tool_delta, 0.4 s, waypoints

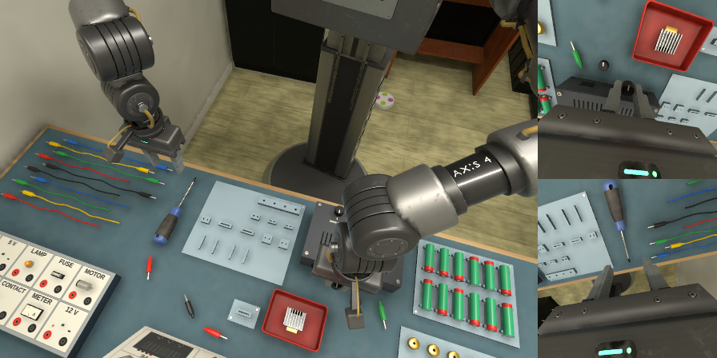R -237 567 393, 0 100 0, -95 0 32, 52. L 126 632 147, -1 100 0, -95 0 31, 21. Base. Camera 719, -1 85 53, 100 2 0

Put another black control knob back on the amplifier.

R500500500500500500500 L462493481500500500479 B500500500
